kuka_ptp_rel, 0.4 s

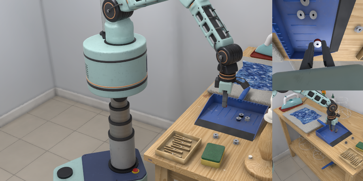R joints 55 64 -11 69 14 49 -36, 361 -599 61, 0 0 -100, -55 -84 0, 19. Torso joints 280. Camera -225 -1719 776, 17 87 -46, 98 -21 -4

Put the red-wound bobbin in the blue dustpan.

PTP_REL {A1 -1.73, A2 3.92, A3 -0.77, A4 -4.19, A5 1.65, A6 0.26, A7 7.02}
GRIP(0.1)
